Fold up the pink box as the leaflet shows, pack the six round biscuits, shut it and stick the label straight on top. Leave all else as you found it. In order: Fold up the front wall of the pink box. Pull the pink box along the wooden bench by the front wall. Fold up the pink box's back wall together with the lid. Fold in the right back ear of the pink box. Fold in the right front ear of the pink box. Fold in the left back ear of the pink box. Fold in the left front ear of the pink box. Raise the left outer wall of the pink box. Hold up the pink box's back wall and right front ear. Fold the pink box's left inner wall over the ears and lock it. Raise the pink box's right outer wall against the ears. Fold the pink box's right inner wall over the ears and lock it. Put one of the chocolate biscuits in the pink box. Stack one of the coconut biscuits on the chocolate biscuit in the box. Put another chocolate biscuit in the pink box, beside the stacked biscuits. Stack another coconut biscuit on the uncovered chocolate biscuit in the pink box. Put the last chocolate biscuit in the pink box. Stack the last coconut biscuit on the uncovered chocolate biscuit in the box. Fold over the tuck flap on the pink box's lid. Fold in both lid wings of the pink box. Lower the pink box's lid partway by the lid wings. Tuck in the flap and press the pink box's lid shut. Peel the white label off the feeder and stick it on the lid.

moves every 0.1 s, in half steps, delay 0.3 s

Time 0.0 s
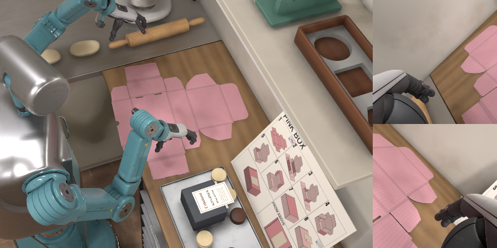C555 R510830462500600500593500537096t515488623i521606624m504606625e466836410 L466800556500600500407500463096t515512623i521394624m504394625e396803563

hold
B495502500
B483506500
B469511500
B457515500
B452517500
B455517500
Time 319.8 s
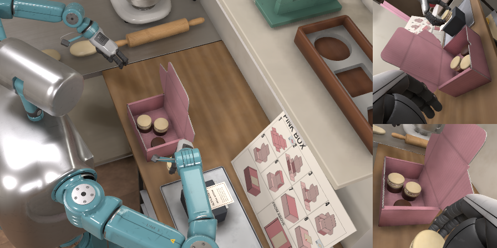C555 R509820441475597502534507594046t515514625i521575626m504575626e524764345 L456816537528595512420517557037t515479624i521428625m504428625e355763544

R476500535500522500500
R477502537502522499500
R479502538502524499500
R482502539500524500500
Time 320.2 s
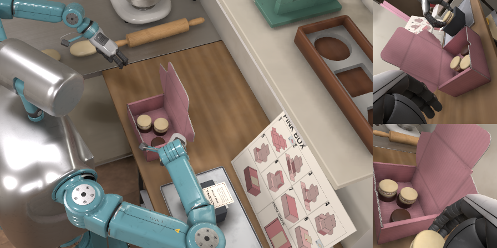C555 R504820447476597506549507587046t515514624i521574626m504575626e528765354 L456816537528595512420517557037t515479624i521428625m504428625e355764544

R482504539500522500500
R483504540500522500500
R485504540500522500500
R488506538500522500500
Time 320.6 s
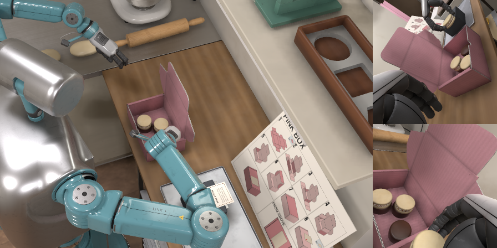C555 R500821456477597510563507578046t515514624i521574626m504575626e530768367 L456816537528595512420517557037t515479624i521428625m504428625e355764544

R491506539500522500500e498506564
R491508539500522500500
R493514538500522500500
R498520534500522500500
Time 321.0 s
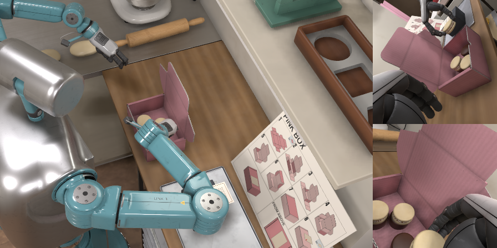C555 R497822464479597513574507567046t515514624i521574626m504575626e530770380 L456816537528595512420517557037t515479624i521428625m504428625e355764544

R500522530502522499500
R500522529502522499500
R500514520500514500500
hold
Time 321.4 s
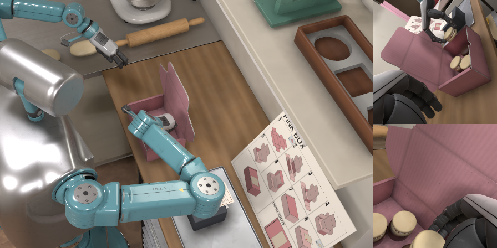C555 R496826471481597517584507554046t515514624i521574626m504575626e528773391 L456816537528595512420517557037t515479624i521428625m504428625e355764544

hold
hold
hold
R501522497
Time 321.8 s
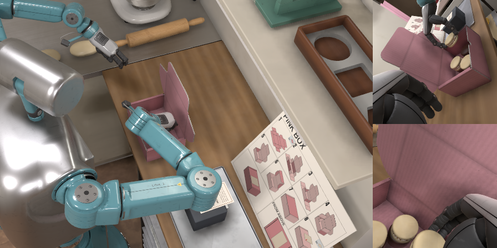C555 R496827474482597518587507548046t515514624i521574626m504575626e527775395 L456816537528595512420517557037t515479624i521428625m504428625e355764544

R501546497e497520497
R501558497
R500554500
R500540500
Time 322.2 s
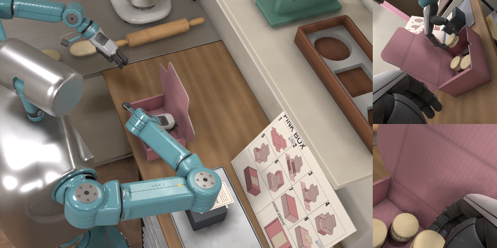C555 R496832474482597518587507549046t515514624i521574626m504575626e527777394 L456816537528595512420517557037t515479624i521428625m504428625e355764544

R500526500
R500516500
R500510500
hold
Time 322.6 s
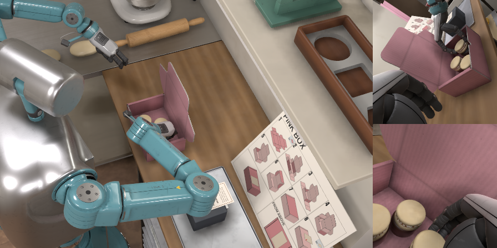C555 R496841474482597518587507549046t515514624i521574626m504575626e526782394 L456816537528595512420517557037t515479624i521428625m504428625e355764544

R500502500
hold
hold
hold
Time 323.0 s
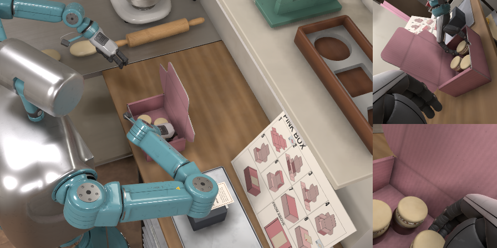C555 R497842474482597518587507549046t515514624i521574626m504575626e526783394 L456816537528595512420517557037t515479624i521428625m504428625e355764544

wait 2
Rt501511499i500493499m500495498
Rt500504500i500497500m500498500
Rt500499500i500501500m500501500
Rt500499500
Rt500499500i500502500m500502500
Rt500498500i500502500m500503500
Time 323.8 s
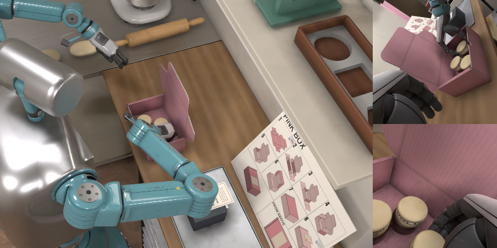C555 R497842474482597518587507549048t515512624i521575626m504576626e526783394 L456816537528595512420517557037t515479624i521428625m504428625e355764544

Rt500496500i500505500m500505500
Rt500494500i500508500m500508500
Rt500497500m500506500
Rt501500500
Rt500502500
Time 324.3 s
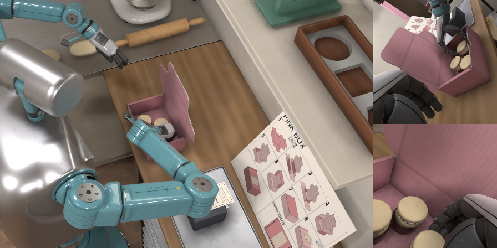C555 R497842474482597518587507549057t515509624i521580626m504581626e526783394 L456816537528595512420517557037t515479624i521428625m504428625e355764544

hold
Rt500501500
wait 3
R500470500
R500442500e508464503
R500426500
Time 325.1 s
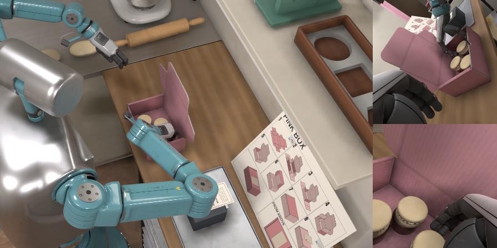C555 R497842474482597518587507549061t515509624i521584626m504585626e526783394 L456816537528595512420517557037t515479624i521428625m504428625e355764544

R500430500
R498456501
hold
hold
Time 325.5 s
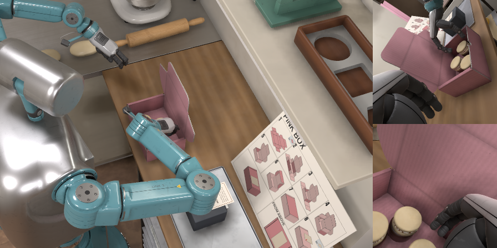C555 R496831474482597518587507549061t515509624i521584626m504585626e527776394 L456816537528595512420517557037t515479624i521428625m504428625e355763544

R500500500
hold
R502490495506500504500t500505500i500496500m500495500
R503472488515500515500
R505460482523500523500m500495500e512494429
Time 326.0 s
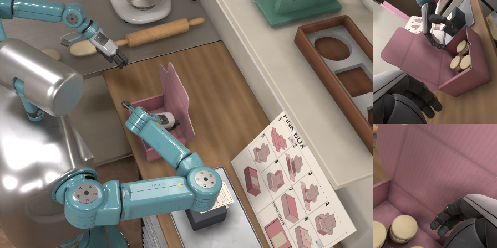C555 R496827474482597518587507549061t515509624i521584626m504585626e527775394 L456816537528595512420517557037t515479624i521428625m504428625e355764544

R507456477527500525500t500504500i500495500m500494500
R509456476528500525500t500504500i500495500
R513458475528498523500t500504500
R516460473528498523500
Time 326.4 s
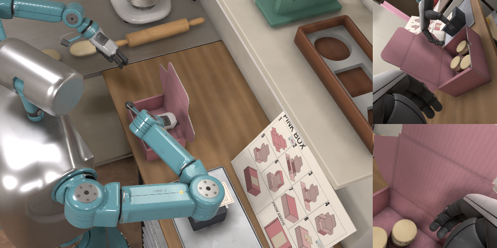C555 R497821472472591529586511550052t515513624i521581626m504580626e530774382 L456816537528595512420517557037t515479624i521428625m504428625e355763544

R518462472529498522500t500506499i500495499m500498499
R518462472530500519500t500501500i500499500m501500500
R519462474530500519500
R522464475530500519500i500502500m500501500
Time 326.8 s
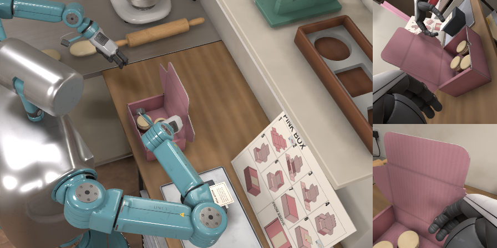C555 R499811467457578546584515553043t515517624i521576626m504576626e528775362 L456816537528595511420517557037t515479624i521428625m504428625e355763544

R526466475531502517500
R529468476532504514500
R532470477532506514500
R535472480532508512500
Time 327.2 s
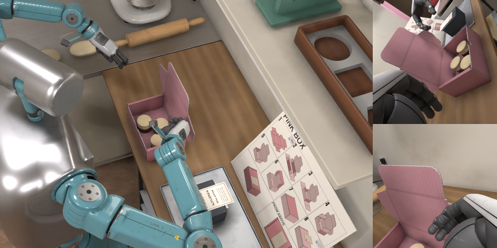C555 R504802461447557563582514556042t515518624i521575625m504576625e523775346 L456816537528595511420517557037t515479624i521428625m504428625e355763544

R537474486533510511500
R538478492533510511500
R541482499533512511500
R540486511533516511500
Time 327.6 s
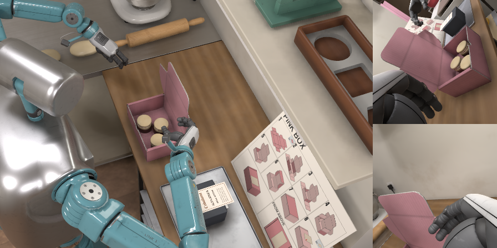C555 R510796458447539575583509555042t515518624i521576625m504576625e518775335 L456816537528595512420517557037t515479624i521428625m504428625e355763544

R537494523533518511500
R528500534529520511500
R512504543522520510500e472606550
R504504538514516507500
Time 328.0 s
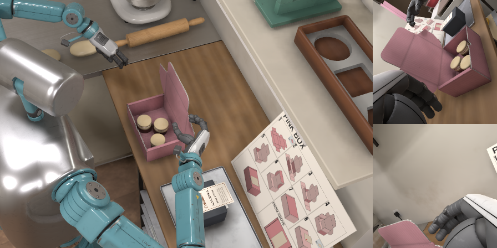C555 R518791460452515586587503548042t515518624i521576625m504576625e513788336 L456816537528595512420517557037t515479624i521428625m504428625e355763544

hold
R500500504
hold
R498500501
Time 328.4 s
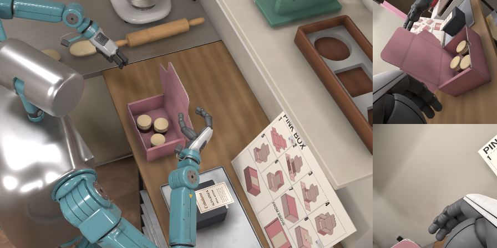C555 R521791467462500592592503538042t515518624i521576625m504576625e509804343 L456816537528595512420517557037t515479624i521428625m504428625e355764544

hold
hold
R499500522499500503500
R495500544498498505500
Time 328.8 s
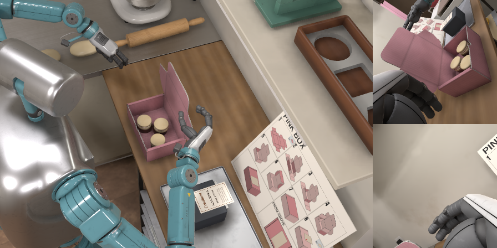C555 R521791467462500593592503538042t515518624i521576625m504576625e509804343 L456816537528595512420517557037t515479624i521428625m504428625e355764544

R491500548498498505500
R488500536
R488498523
R493498514
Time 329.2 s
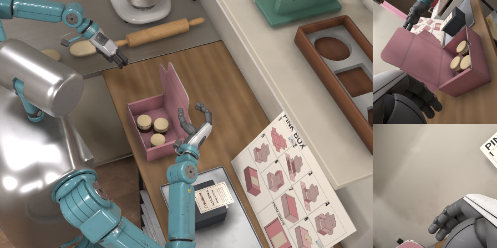C555 R520791473461500592592505539042t515518624i521576625m504576625e511806350 L456816537528595512420517557037t515479624i521428625m504428625e355764544

hold
hold
hold
Rt500503500i500498500m500497500
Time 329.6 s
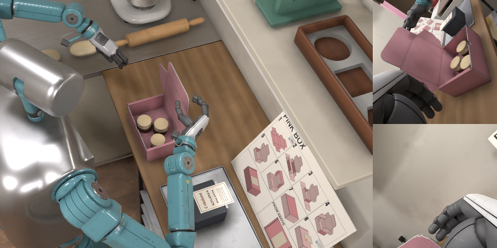C555 R518791478461500592592506539042t515518624i521576625m504576625e511808354 L456816537528595512420517557037t515479624i521428625m504428625e355764544

Rt500506500i500495500m500495500
hold
Rt500505500i500495500m500495500
Rt500504500i500495500m500495500
Rt500504500i500495500m500495500
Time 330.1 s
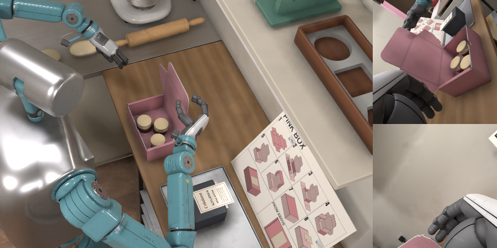C555 R518791478461500592592506539034t515523624i521572625m504572625e511808354 L456816537528595512420517557037t515479624i521428625m504428625e355764544

Rt500504500i500495500m500495500
Rt500505500i500495500m500495500
Rt500505500i500495500m500495500
Rt500505500i500495500m500495500
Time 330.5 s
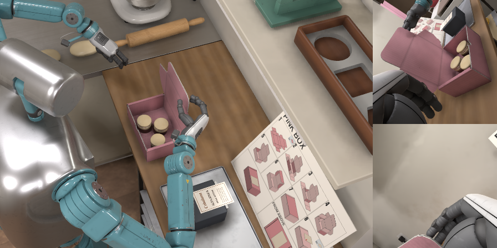C555 R518791478461500592592506539024t515527625i521566625m504566625e511808354 L456816537528595512420517557037t515479624i521428625m504428625e355764544

Rt500505500i500495500m500495500
Rt500505500i500495500m500495500
Rt500505500i500495500m500495500
Rt500505500i500495500m500495500
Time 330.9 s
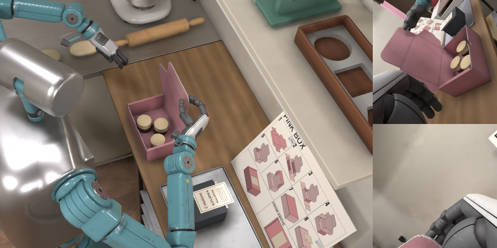C555 R518791478461500592592506539012t516533625i521560625m504560625e511808354 L456816537528595512420517557037t515479624i521428625m504428625e355764544

Rt500505500i500495500m500495500
Rt499505500i500495500m500495500
Rt500506498i500496499m500498499
R498500501t502518493i499490495m501495497
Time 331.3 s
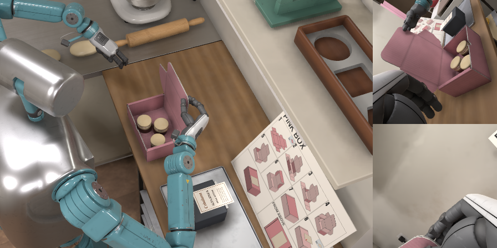C555 R518791478461500592592506539001t516538625i521554626m504555626e511808354 L456816537528595512420517557037t515479624i521428625m504428625e355764544

Rt503529486i498483491m501491494
Rt504531484i498481490m501489494
Rt504531484i497480490m500488494
hold
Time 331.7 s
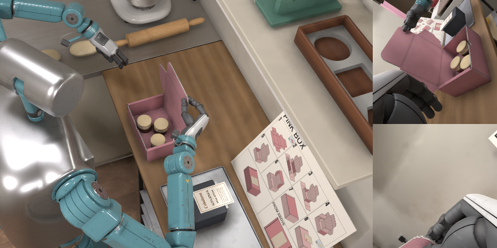C555 R518791478461500592592506539000t516540624i522552625m504554625e511808354 L456816537528595512420517557037t515479624i521428625m504428625e355764544

hold
hold
R497502499503500492500
R495502498504498485500
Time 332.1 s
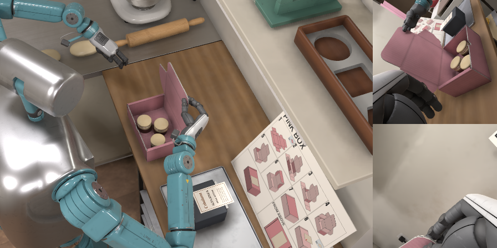C555 R518791478461500592592506539000t515541624i521552625m502553625e511808354 L456816537528595512420517557037t515479624i521428625m504428625e355764544

R494502496508496479500
R492502497509494476500
R492502497511494471500
R489504496512494468500
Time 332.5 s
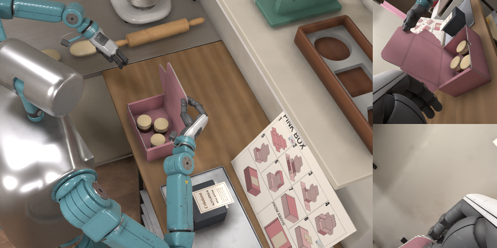C555 R517791477460500592592496540000t515541624i520553625m502553625e509810354 L456816537528595512420517557037t515479624i521428625m504428625e355764544

R489504496511492467500
R489506496511492465500
R489508496512492462500
R489508496512494462500t502530484i499478489m502492496
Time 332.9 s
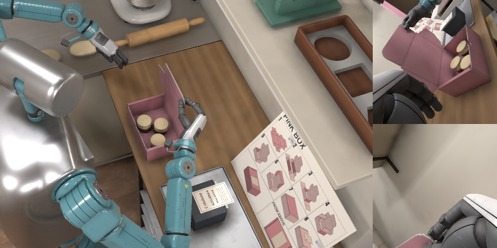C555 R515791476455502589585470543000t516541624i520553625m503551624e506813354 L456816537528595512420517557037t515479624i521428625m504428625e355764544

R491510495510494463500
R492512497510494463500
R492514497509494461500
R495516498508494464500e491510510
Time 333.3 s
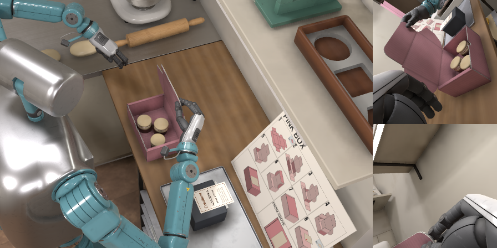C555 R512791475453506588574448543000t518541624i520554626m504550624e503816354 L456816537528595512420517557037t515479624i521428625m504428625e355764544

R497516499503496477500t498529485i499475488m501495497
hold
hold
Rt495528486i499474487
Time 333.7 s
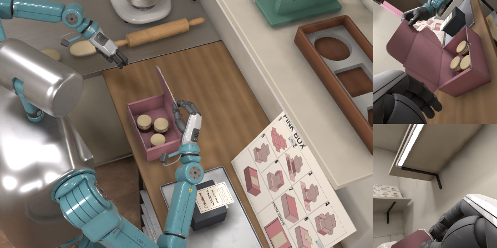C555 R510792474451511586558430542000t520542624i520556626m505549624e502818356 L456816537528595512420517557037t515479624i521428625m504428625e355764544

hold
R499510498499500494500
R489510494501500487500
R483510492503498481500t494527485i499473486
R489512494503498477500
R497514499504498474500
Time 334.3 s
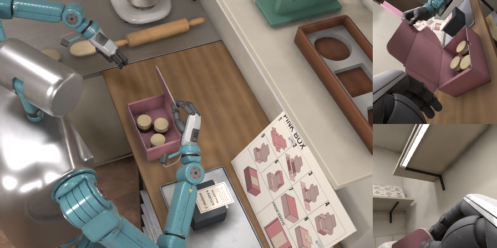C555 R510793474451512586556428541000t521543624i520556626m505549624e501818356 L456816537528595512420517557037t515479624i521428625m504428625e355764544

R502516499503496472500t493528486m500496498
R503518501504496470500t492528485i499474487
R503520501505498467500
R500522500504498465500
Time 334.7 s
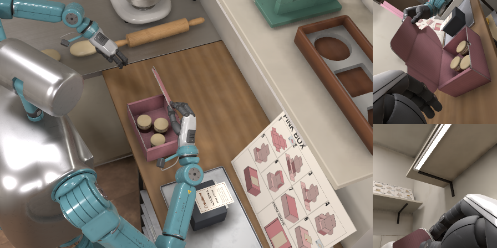C555 R507793473452516586543418539000t521542624i520556626m505549624e501819357 L456816537528595512420517557037t515479624i521428625m504428625e355764544

R500522500504498463500t491527485i498473486e500504509
R500522500505498463500
R497520499508498464500
R499514498508500473500i497476488m500492496
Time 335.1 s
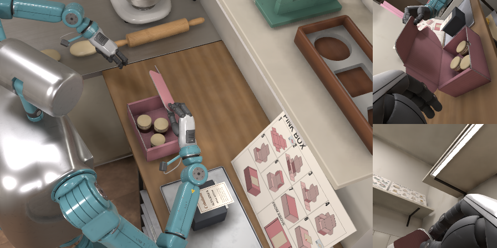C555 R506796473456523587519408534000t519542624i521555626m505552625e501819359 L456816537528595512420517557037t515479624i521428625m504428625e355764544

R502510499502500486500
R502506499
hold
hold
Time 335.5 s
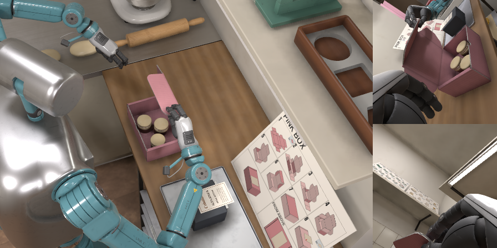C555 R506798473460526588502404529000t517541624i522554625m505552625e500820360 L456816537528595512420517557037t515479624i521428625m504428625e355764544

R500508500501498487500
R496514502502498475500
R496518502503500468500t494530485i497478489
R498518501504500465500
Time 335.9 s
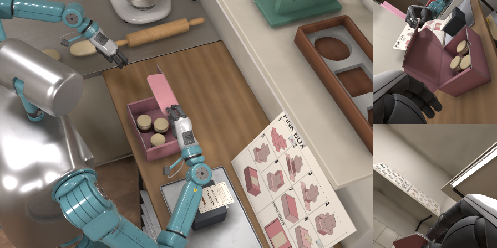C555 R506799473460527588500404529000t517540624i522553625m505552625e500820360 L456816537528595512420517557037t515479624i521428625m504428625e355764544

R499516503506500464500
R501516502506500464500
R501516502506500464500
R502514504508502464500
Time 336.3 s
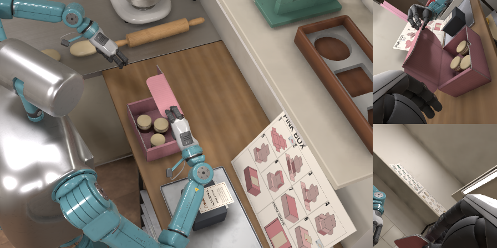C555 R505801472467531589479406525000t516540624i521552625m505552625e501820361 L456816537528595512420517557037t515479624i521428625m504428625e355764544

R503516503510502463500
R503516503512500462500
R506516504511500465500
R505514502510500469500
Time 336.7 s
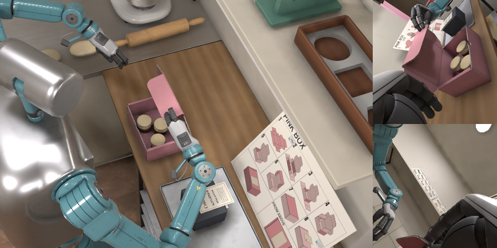C555 R506804473477532592453413518000t515539625i521552625m505552625e501820363 L456816537528595512420517557037t515479624i521428625m504428625e355764544

R503510503506500480500
Rt497532484i498480490
hold
hold
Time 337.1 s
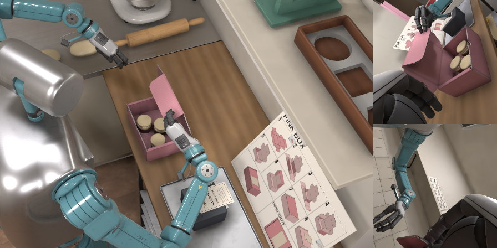C555 R507806473483528594437424512000t515539625i521552625m505552625e501820364 L456816537528595512420517557037t515479624i521428625m504428625e355764544

Rt500499500i500507501m500508500
Rt500499500
Rt499500500i499508501m501508500
Ri498508500m501508499
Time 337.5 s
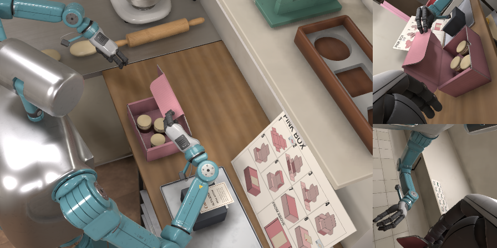C555 R507807473483528594436424511000t515539625i521553625m505553625e502820364 L456816537528595512420517557037t515479624i521428625m504428625e355764544

Rt500501500i497508500m501510500
Rt501500500i498507499m500511501
Ri500507499m500513502
Ri504508499m500513501
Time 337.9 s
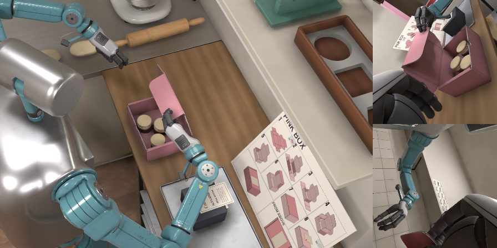C555 R507807473483529594436424512011t515539625i519565626m505564624e502820364 L456816537528595512420517557037t515479624i521428625m504428625e355764544

R500500500i506511500m500513501
Ri507515501m500510500
Ri508516500
Ri505516499
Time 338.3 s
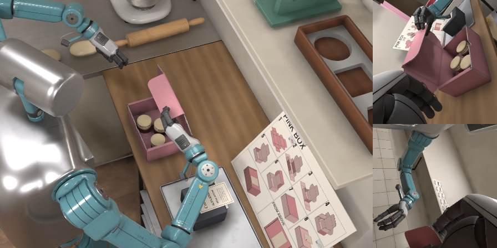C555 R507807473483529594436424512026t516539624i522578626m505582626e502820364 L456816537528595512420517557037t515479624i521428625m504428625e355764544

Ri500514498
Ri493505499
R502498495i492494501
R506492480i495489501m499500500
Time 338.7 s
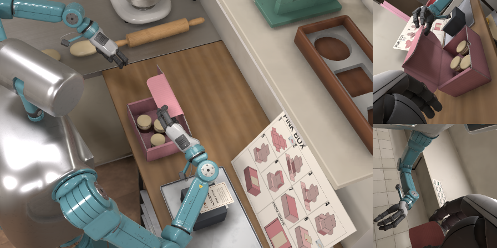C555 R507807473483529594436424512037t516539625i528596625m505586626e502820364 L456816537528595512420517557037t515479624i521428625m504428625e355764544

R511486465i499490501
R515480454i501486501m499499500
R517480453500498496500i502488500
R517482460498492486500i501497500m501498500
